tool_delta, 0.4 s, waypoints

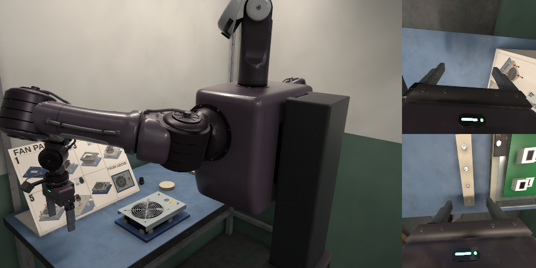R 108 568 1182, 0 100 0, 63 0 77, 78. L -417 539 829, 0 100 0, -77 0 64, 110. Base. Camera 622, 1 29 96, 100 -3 0

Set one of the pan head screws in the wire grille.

R500500516500500500460 L500499501 B500500500
